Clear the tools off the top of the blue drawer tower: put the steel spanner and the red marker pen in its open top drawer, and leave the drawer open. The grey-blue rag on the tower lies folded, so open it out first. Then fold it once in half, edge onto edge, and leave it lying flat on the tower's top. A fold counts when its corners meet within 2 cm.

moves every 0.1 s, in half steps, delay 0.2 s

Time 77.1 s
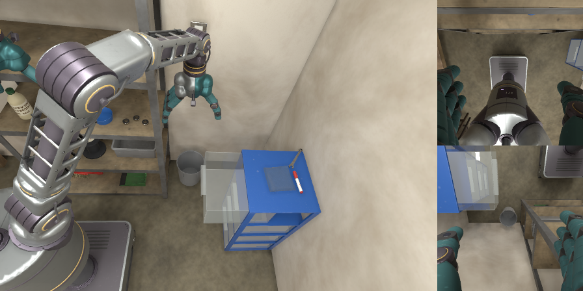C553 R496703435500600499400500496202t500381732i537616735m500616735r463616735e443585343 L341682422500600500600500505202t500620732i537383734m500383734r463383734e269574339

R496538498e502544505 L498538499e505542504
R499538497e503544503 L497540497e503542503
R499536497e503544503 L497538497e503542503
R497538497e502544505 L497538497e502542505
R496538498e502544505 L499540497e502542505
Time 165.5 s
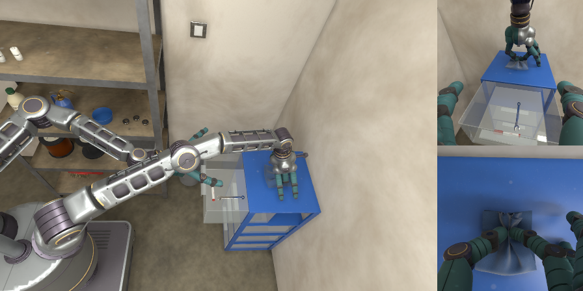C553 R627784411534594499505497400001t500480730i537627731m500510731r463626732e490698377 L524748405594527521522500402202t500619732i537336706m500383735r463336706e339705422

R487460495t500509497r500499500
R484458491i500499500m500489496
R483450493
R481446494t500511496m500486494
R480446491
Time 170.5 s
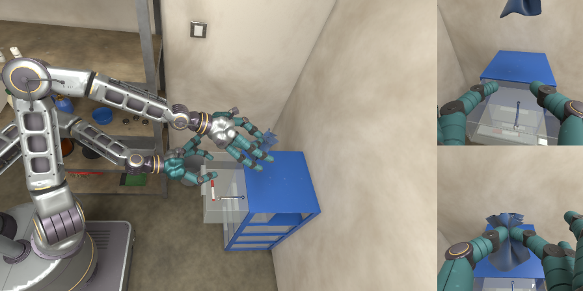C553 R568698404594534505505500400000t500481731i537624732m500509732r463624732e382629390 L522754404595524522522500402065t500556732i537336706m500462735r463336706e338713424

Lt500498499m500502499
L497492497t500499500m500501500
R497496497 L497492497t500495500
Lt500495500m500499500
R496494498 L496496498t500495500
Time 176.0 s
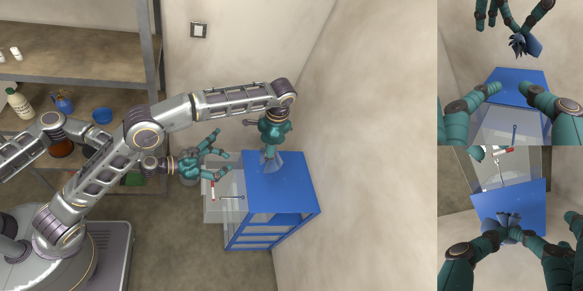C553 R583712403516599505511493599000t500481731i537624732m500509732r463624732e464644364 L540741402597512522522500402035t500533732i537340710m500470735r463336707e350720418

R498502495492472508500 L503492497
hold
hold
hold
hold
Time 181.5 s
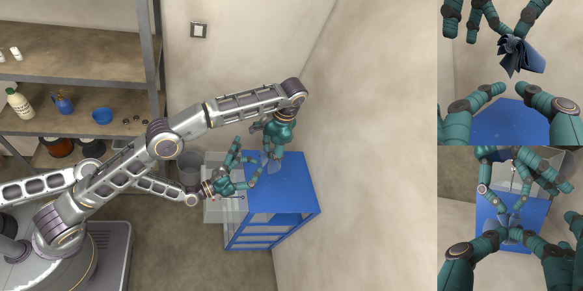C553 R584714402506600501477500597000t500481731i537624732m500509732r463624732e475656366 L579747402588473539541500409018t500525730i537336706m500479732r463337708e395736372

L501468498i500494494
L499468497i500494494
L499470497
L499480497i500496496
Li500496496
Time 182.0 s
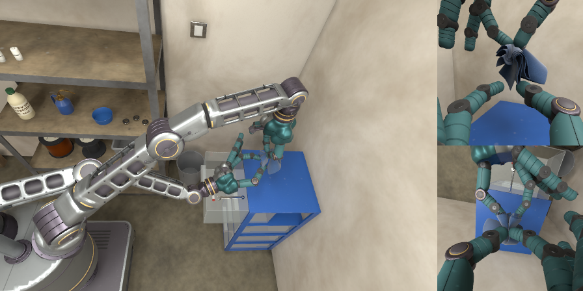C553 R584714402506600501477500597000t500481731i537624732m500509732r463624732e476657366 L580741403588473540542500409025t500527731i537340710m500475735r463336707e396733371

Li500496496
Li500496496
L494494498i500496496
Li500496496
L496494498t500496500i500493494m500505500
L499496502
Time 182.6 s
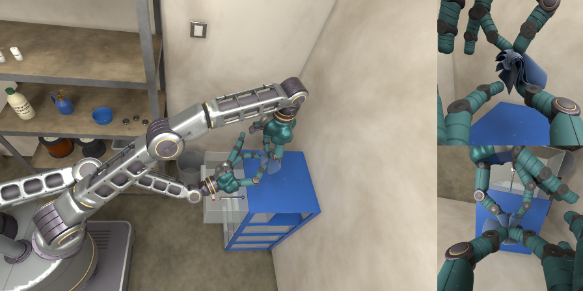C553 R584714402506600501477500597000t500481731i537624732m500509732r463624732e476657366 L581739403588474540542500409025t500527731i537343713m500475735r463336707e396731371

Lm500505500
Lt500496501m500505500
Lt500496501m500505500
Lt500496500m500505500
Lt500494500m500505500
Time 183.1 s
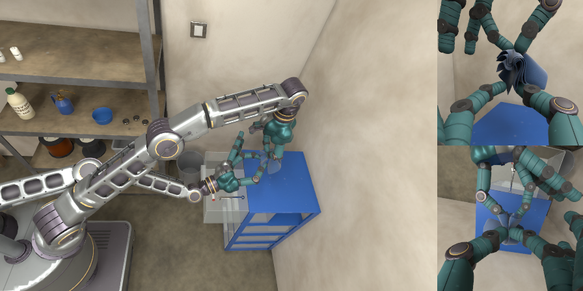C553 R584714402506600501477500597000t500481731i537624732m500509732r463624732e476657366 L581739404588474540542500409015t500523732i537336707m500480735r463336707e396732371

Lt500494500m500505500
Lt500495500m500505500
Lt500494500m500506500
Lt500494500m500506500
Lt500493499m500507499
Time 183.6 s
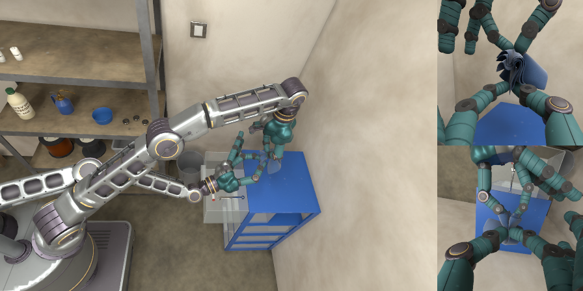C553 R584714402506600501477500597000t500481731i537624732m500509732r463624732e476657366 L581739404588474540542500409001t500516732i537336707m500488735r463336707e396732371

Lt500492497i500501501m500511496r500502501
Lt500486494i500506505m500520491r500506505
Lt500482492i500512510m500526488r500510508
L495492496i500511509r500510508
L493492495i500510508r500510508
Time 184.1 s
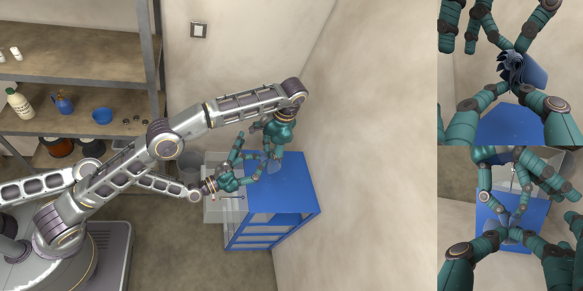C553 R584714402506600501477500597000t500481731i537624732m500509732r463624732e476657366 L581739404588474540542500409000t500516734i537340710m500488736r463340710e396732371

Li500510507r500510507
Li500511507r500511507
Li500510507r500511507
L497496497i500511506r500511507
Li500509505r500511506
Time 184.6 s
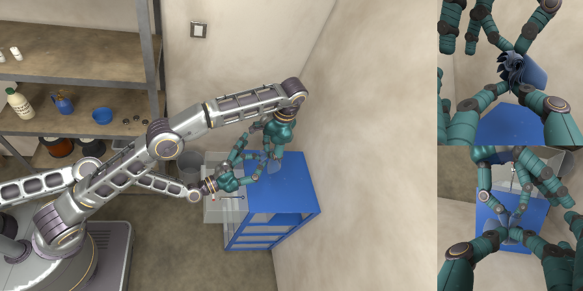C553 R584714402506600501477500597000t500481731i537624732m500509732r463624732e476657366 L581738403588474540542500409000t500515734i537357723m500488736r463356722e396731372

Li500504502r500511506
Li500505503r500508504
Li500505502r500507503
Li500504502
Li500503501r500504501
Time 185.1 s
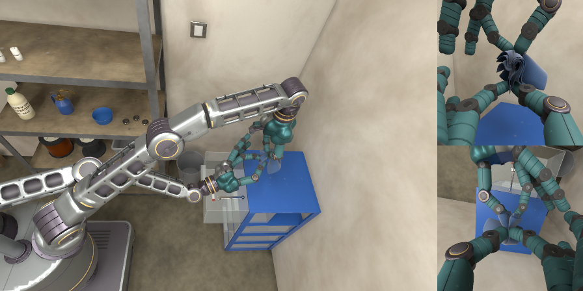C553 R584714402506600501477500597000t500481731i537624732m500509732r463624732e476657366 L581738403588474540542500409000t500515734i537368729m500488736r463371731e396731371

Li500504501
Li500503501
Li500503501
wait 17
R498480499501500494500 L490472498496500505500
R500464500502500490500 L483448499493502512500
R497452503503500488500 L476430501494504515500
R499456502504500486500 L479436498495504517500
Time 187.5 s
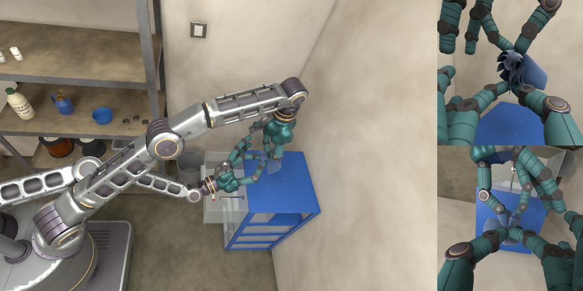C553 R585714403507600501477501597000t500481731i537624732m500509732r463624732e475655366 L580738403588475541542499409000t500515734i537375732m500488736r463376732e395729373

R505460504504500486500 L484440497495504517500
R506460502504500486500 L484438497494506515500
R504458500504500486500 L483438499494504515500
R501458503503500488500 L481442498496504516500
R498470499501500492500 L486462496
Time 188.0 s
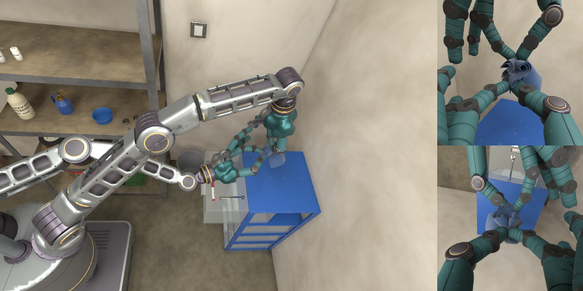C553 R586703404518598504478500597000t500481731i537624732m500509732r463624732e468647365 L576722404591489539539499408000t500515734i537375732m500488736r463376732e387709384

L494486499
L501500498499500502500
hold
hold
R494494498 L495492496
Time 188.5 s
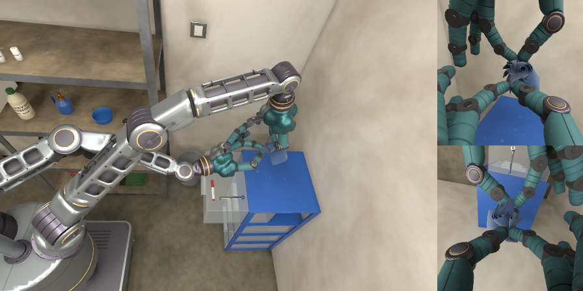C553 R587698405524597505478501597000t500481731i537624732m500509732r463624732e464643364 L574715404593497537537500407000t500515734i537375732m500488736r463376732e383699386

hold
L497496497
hold
hold
hold
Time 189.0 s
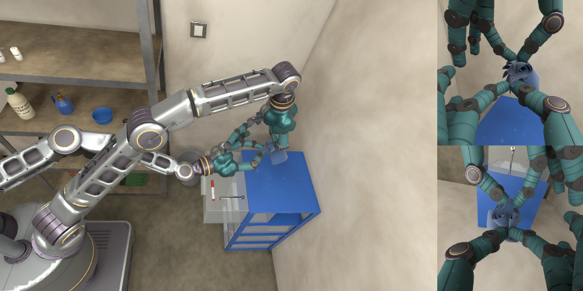C553 R587698405524597505478501597000t500481731i537624732m500509732r463624732e464643364 L573715404593497538538500407000t500515734i537375732m500488736r463376732e383699386

hold
hold
hold
hold
hold
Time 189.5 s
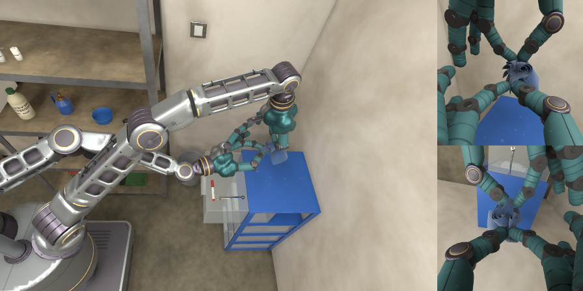C553 R587698405524597505478501597000t500481731i537624732m500509732r463624732e464643364 L573715404593497538538500407000t500515734i537375732m500488736r463376732e383699386

hold
hold
hold
hold
hold
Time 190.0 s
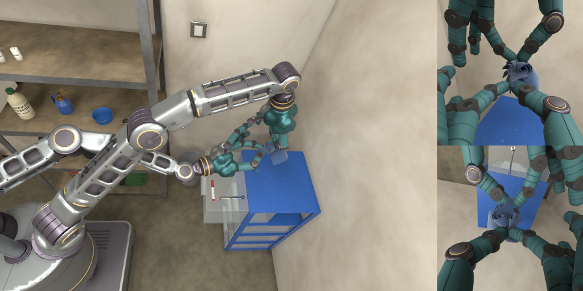C553 R587698405524597505478501597000t500481731i537624732m500509732r463624732e464643364 L573715404593497538538500407000t500515734i537375732m500488736r463376732e383699386

hold
hold
hold
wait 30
R499494497t500511496i500501500r500501500
R501492498t500503498i500513494m500497497r500512494
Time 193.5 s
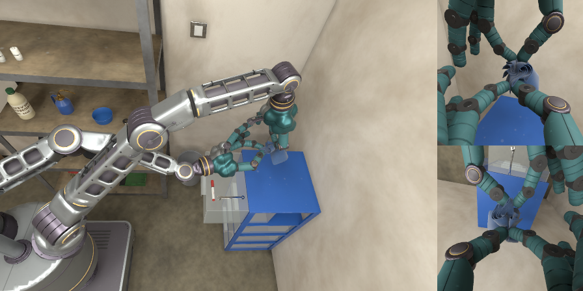C553 R587698405524597505478501597000t500481731i537624732m500509732r463624732e464643364 L573715404593497538538500407000t500515734i537375732m500488736r463376732e383699386

R503492497t500489500i500527485m500515501r500527485
R503494497t500481501i500534478m500525502
R502494496t500480502i500525483m500525503r500521486
R503492493t500488501i500515489r500517486
R512478477502498494500i500507494
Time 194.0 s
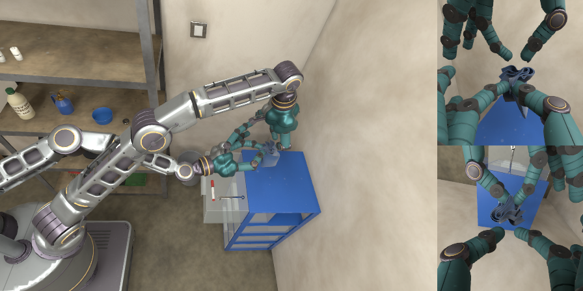C553 R589697405524597505478500597028t500470731i537654715m500526734r463649719e466645364 L573715404593497538538500407000t500515734i537375732m500488736r463376732e383699386

R521466457505496489500
R518466432504496484500i500501499r500503498
R513476412504498484500 L495494496
R506490398504502484500
R504500389504504484500
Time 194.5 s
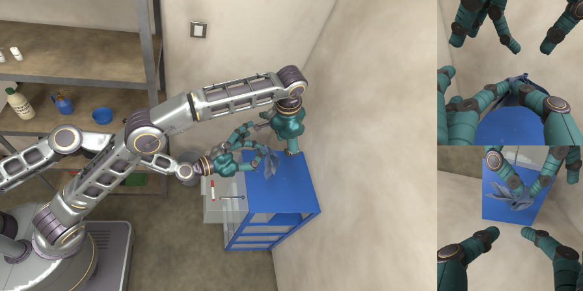C553 R594692395531595508475500597046t500462732i537664706m500536735r463665706e464640359 L573715404593497538538500407000t500515734i537375732m500488736r463376732e383699386

R501504385503504484500
R500504387502504486500 L499492497
R498504412503502488500 L507466505497504507500
R495508439501502492500 L515440511494506515500
R493508456501504494500 L515422515494508519500
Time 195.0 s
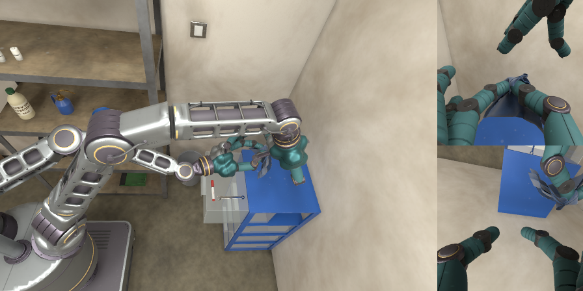C553 R596694366543590510478500598046t500462732i537664707m500536735r463664707e449623339 L574715404593497537537500407000t500515734i537375732m500488736r463376732e383699386

R494506463500504496500 L509434508495506517500
R495504465500502496500 L502440505496504514500e510452456
R494506469 L499446502498502510500e511466459
R494510469497500497500 L499440506497500507500e516472457
R493516466492498494500 L501434507496500509500e520480454
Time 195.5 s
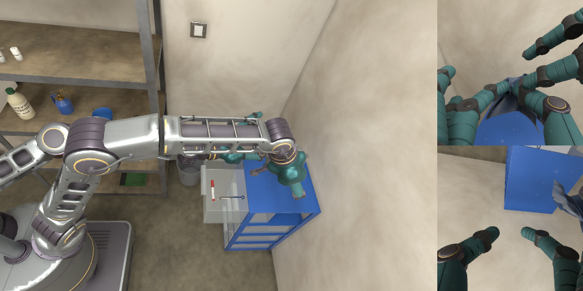C553 R596696356548587512481497598046t500462732i537670701m500536735r463664707e443619329 L578700406594511531531500405000t500515734i537375732m500488736r463376732e384684378

R492520462488494493500i500491509 L501428509496500509500e522490459
R491526459i500490511 L497424507495498507500e522500464
R493532456474486489500i500487514 L495418511493496506500
R494538454469484487500i500481520 L493422517491496505500
R491540466467480486500i500478524 L490430519
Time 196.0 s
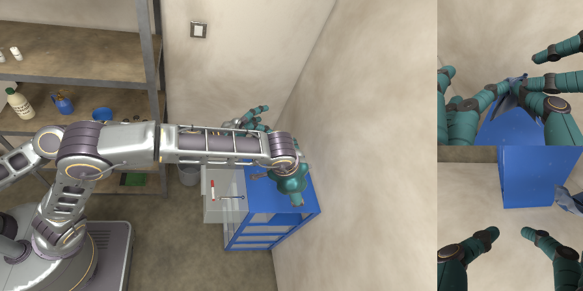C553 R596695351548586518490485598046t500462732i537680689m500536735r463664707e442618325 L580690405594518528527503404000t500516734i537375732m500489736r463376732e386679372

Ri500475526
Ri500472528
Ri500469530
Ri500467530
Ri500497503
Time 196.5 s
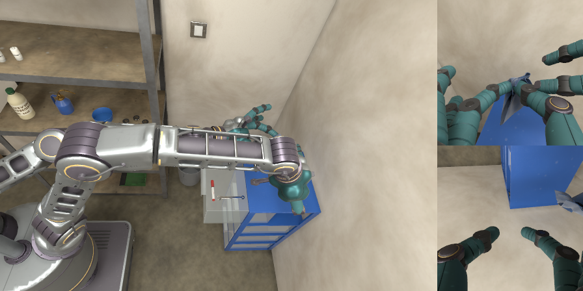C553 R595696341547587513493489599046t500462732i537670701m500536735r463664707e442618324 L580686407594518528527507404000t500519734i537375732m500492735r463376732e387680369

R498498495i500510492 L495502496
Ri500512490 L497498497496498500500
Ri500508493
Lt500481492i500501500m500521490
Lt500485494i500502501m500515493r500501501
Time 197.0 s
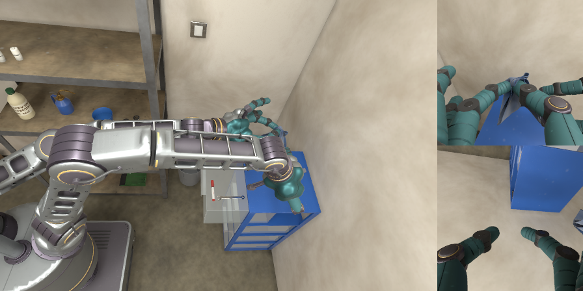C553 R595700346552585511482499598046t500462732i537661709m500536735r463664707e439616321 L580682408594521528529500404000t500518734i537375732m500491735r463376732e388681368

R494496498 Lt500487495m500512495
L493496495
Li500499500r500499500
hold
hold
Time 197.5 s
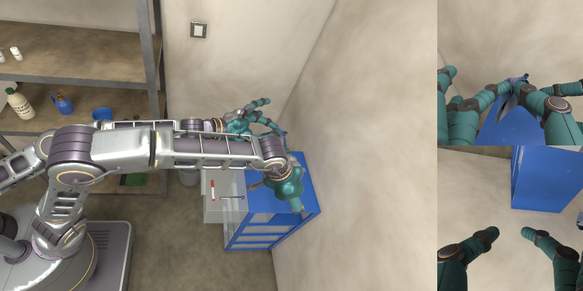C553 R595700346552585510481500598046t500462732i537665706m500536735r463664707e439616321 L580682408594521528529499404000t500518734i537377733m500490735r463377733e388681368

hold
hold
hold
hold
hold
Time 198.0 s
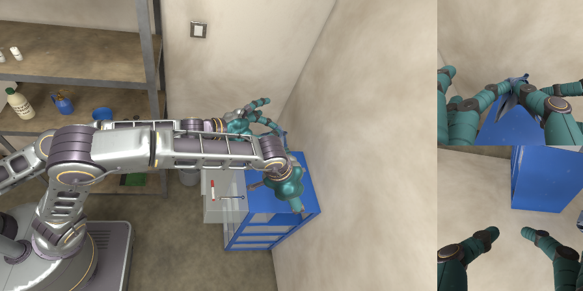C553 R595700346552585510481500598046t500462732i537665706m500536735r463664707e439616321 L580682408594521528529499404000t500518734i537376733m500490735r463376732e388681368

hold
hold
hold
hold
hold
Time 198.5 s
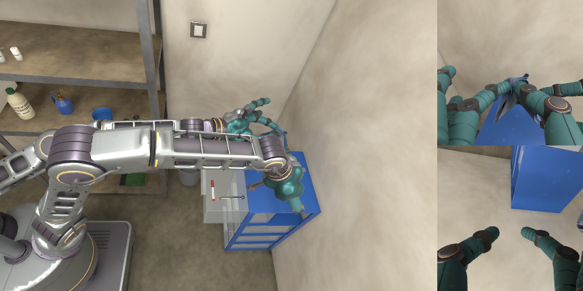C553 R595700346552585510481500598046t500462732i537665706m500536735r463664707e439616321 L580682408594521528529499404000t500518734i537376733m500490735r463376732e388681368

hold
hold
hold
hold
hold
